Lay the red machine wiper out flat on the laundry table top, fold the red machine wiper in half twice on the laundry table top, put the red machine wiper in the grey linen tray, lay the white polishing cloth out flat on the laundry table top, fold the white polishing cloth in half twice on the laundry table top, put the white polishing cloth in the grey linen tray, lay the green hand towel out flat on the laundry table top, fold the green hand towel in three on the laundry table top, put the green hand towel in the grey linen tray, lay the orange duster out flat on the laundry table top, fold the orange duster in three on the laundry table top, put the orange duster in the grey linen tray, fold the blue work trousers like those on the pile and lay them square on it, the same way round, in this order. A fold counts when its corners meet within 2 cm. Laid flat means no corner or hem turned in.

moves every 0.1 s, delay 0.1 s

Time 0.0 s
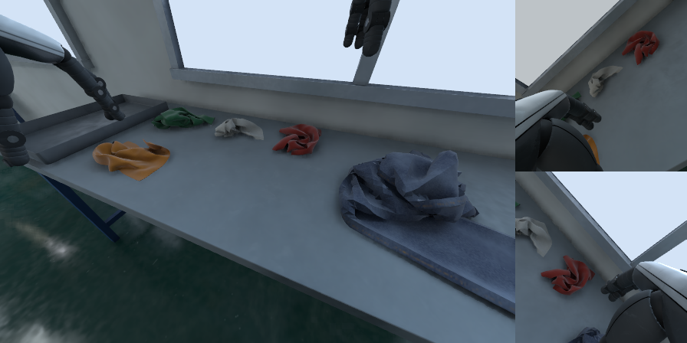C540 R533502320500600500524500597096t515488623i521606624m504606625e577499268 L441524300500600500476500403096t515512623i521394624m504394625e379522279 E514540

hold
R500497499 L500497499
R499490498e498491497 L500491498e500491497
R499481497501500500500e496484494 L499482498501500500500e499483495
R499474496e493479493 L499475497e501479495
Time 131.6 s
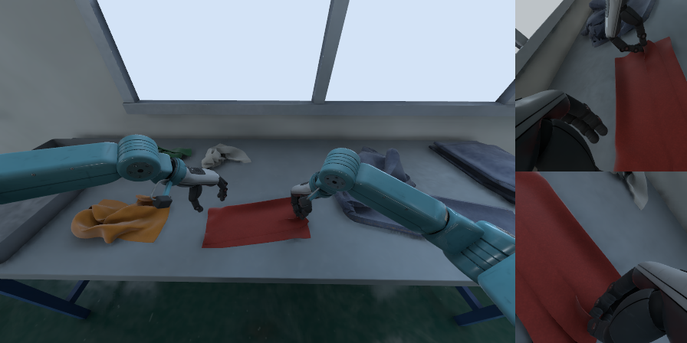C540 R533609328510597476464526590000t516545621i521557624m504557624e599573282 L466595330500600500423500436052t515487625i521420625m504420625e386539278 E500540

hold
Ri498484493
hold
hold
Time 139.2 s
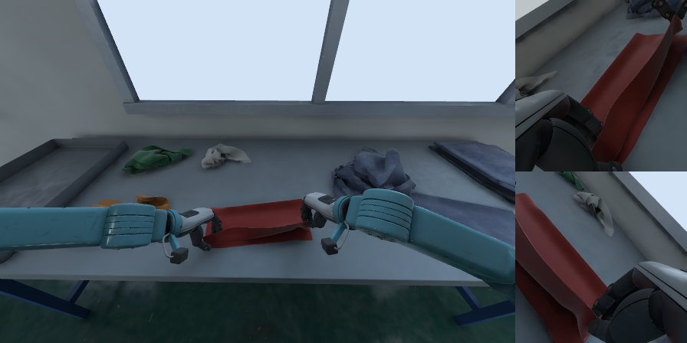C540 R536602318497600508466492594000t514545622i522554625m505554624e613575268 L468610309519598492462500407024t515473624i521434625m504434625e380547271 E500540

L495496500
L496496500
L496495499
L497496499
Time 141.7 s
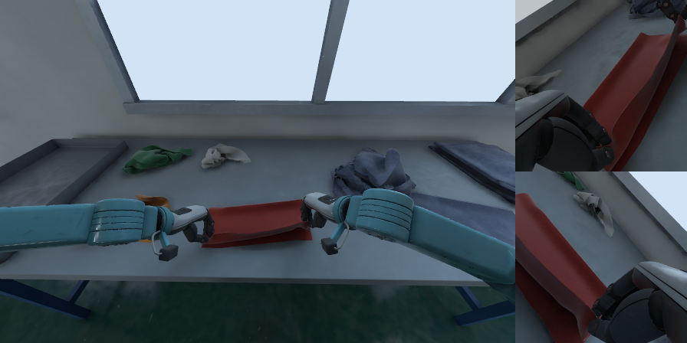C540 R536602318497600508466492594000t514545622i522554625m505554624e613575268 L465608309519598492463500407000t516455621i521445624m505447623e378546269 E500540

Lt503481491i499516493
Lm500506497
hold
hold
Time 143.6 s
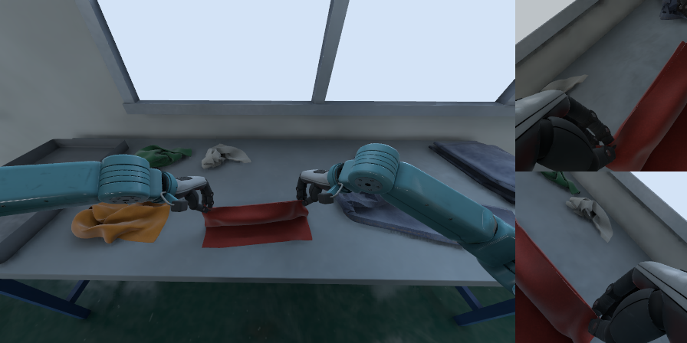C540 R533594332490599496465500594000t514545622i522554625m505554624e606570278 L463594327516599496475500403000t517455622i523445624m504447623e383537275 E500540

R498487523 L499487524501497501500
R498487523501501500500 L499487523501497501500
R498486524501502500500 L498487523501497501500
R499486524 L498486524501497501500e510490508
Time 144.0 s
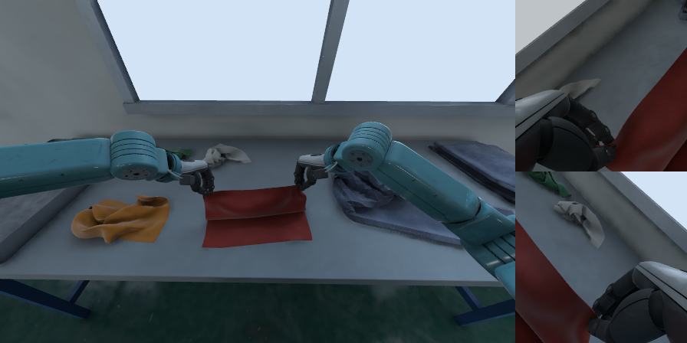C540 R532588342490599496467500594000t514545622i522554625m505554624e601566283 L463588337515599497479500402000t517455622i523445624m504447623e387535279 E500540

R498487524500501500500 L498487524500497501500
R498493523 L498493523500498501500
R498500522 L497501522
R498504522 L497504521501499500500
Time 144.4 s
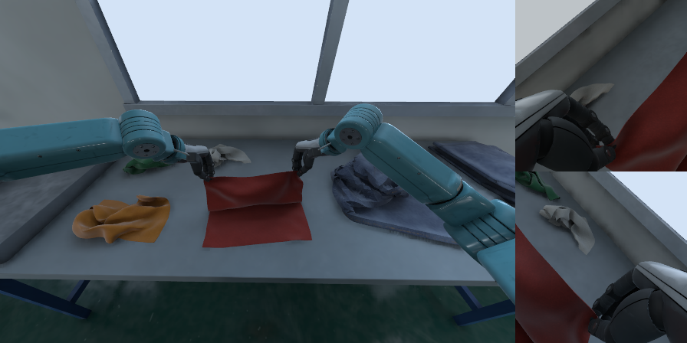C540 R532584351490599496468500595000t514545622i522554625m505554624e597564287 L462585346513599497482499402000t517455622i523445624m504447623e390533282 E500540

R498503521 L498504521
R499503521 L498505521500499500500
R499504520 L498505520500499500500
R500503513 L499503513
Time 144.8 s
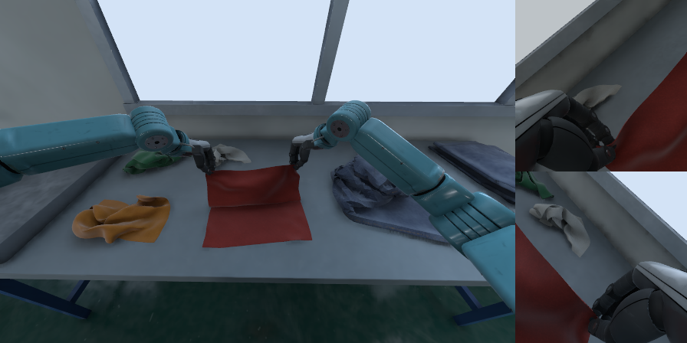C540 R531586361490599496468500595000t514545622i522554625m505554624e590563291 L461587356513599497483499401000t517455622i523445624m504447623e395535286 E500540

hold
hold
hold
hold
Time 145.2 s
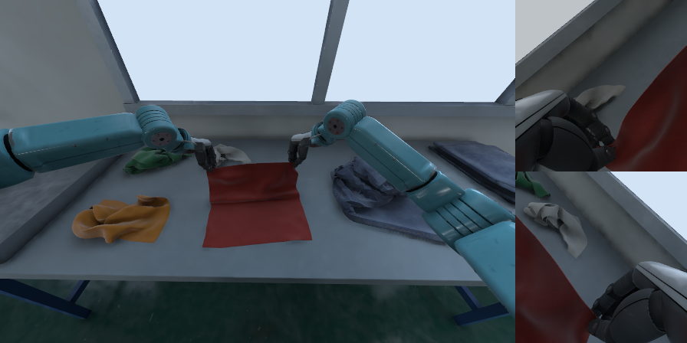C540 R531586364490599497468500595000t514545622i522554625m505554624e590563291 L461587358513599498483500401000t517455622i523445624m504447623e395535286 E500540

hold
hold
hold
hold
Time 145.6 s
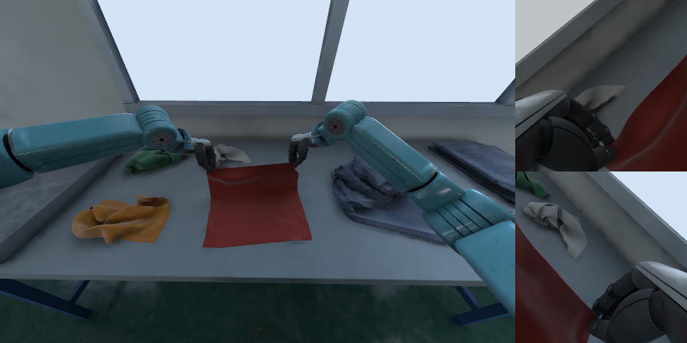C540 R531586364490599497468500595000t514545622i522554625m505554624e590563291 L461587358513599498483500401000t517455622i523445624m504447623e395535286 E500540

hold
hold
hold
hold
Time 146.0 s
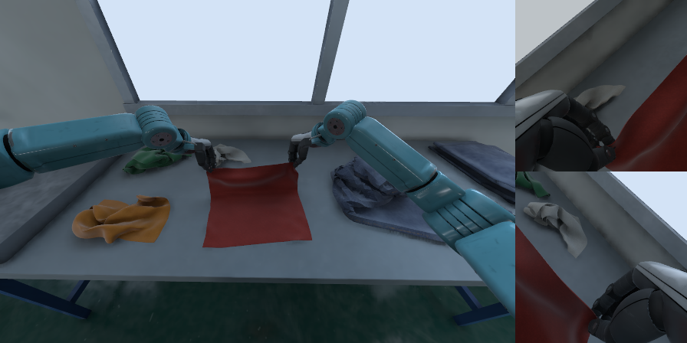C540 R531586364490599497468500595000t514545622i522554625m505554624e590563291 L461587358513599498484500401000t517455622i523445624m504447623e395535286 E500540

hold
hold
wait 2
R501499489 L500498490
R501497479499499501500 L501497479500501500500
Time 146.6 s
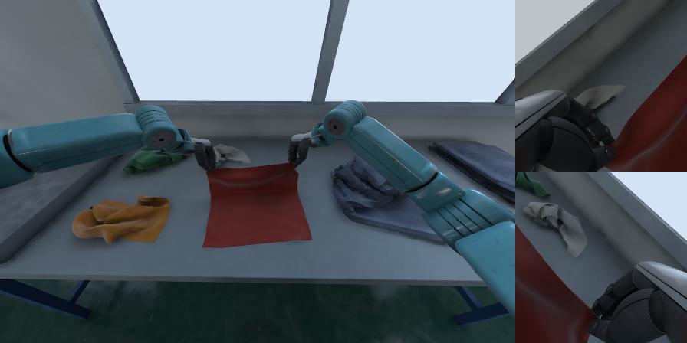C540 R531586362490599497468500595000t514545622i522554625m505554624e591563290 L461587356513599498484500401000t517455622i523445624m504447623e394535285 E500540

R502496474499498502500 L502496473e488494491
R502497474e517503491 L503496473500502500500
R502497475499498501500 L502496475
R502495475499498502500 L501495476499502500500
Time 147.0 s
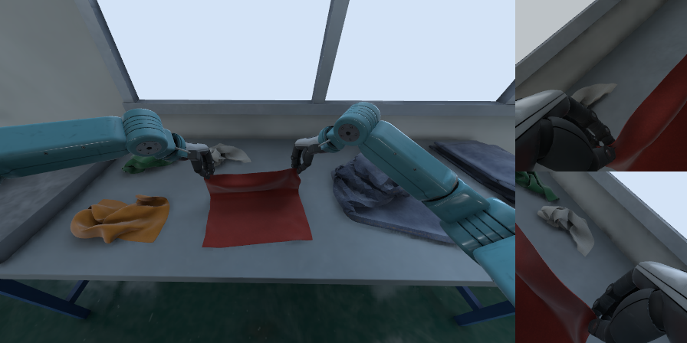C540 R532584351488599496466500594000t514545622i522554625m505554624e598564286 L462585345513599498481501402000t517455622i523445624m504447623e389532281 E500540

R502500478 L501501478499502500500
R502505482499499500500 L502506483499502499500
R501508484 L502508484499502499500
R501508484500498500500 L501507484499503499500
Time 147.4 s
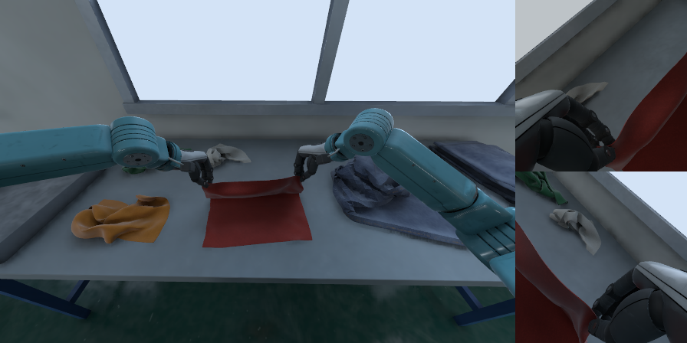C540 R533586342487599495464500593000t514545622i522554625m505554624e602566283 L462586337514599497478500402000t517455622i523445624m504447623e386534278 E500540

R501507484 L501506484499503499500
R501507484499499500500 L501507484499502499500
R501507485499499500500 L501507484500502499500
R502508485 L501508484500503499500
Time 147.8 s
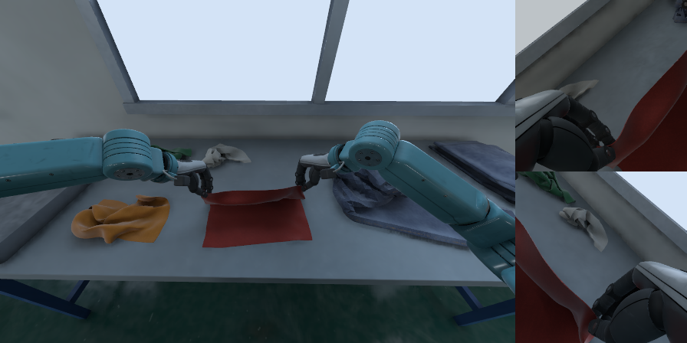C540 R533589336487599495462500593000t514545622i522554625m505554624e606568279 L463589330515599496475500403000t517455622i523445624m504447623e383536276 E500540

R502510486500498501500 L501510486500503498500
R502512487501498502500 L501513488501502497500
R502513489502498502500 L500514488501502497500
R502514489502499502500 L500513488501502497500
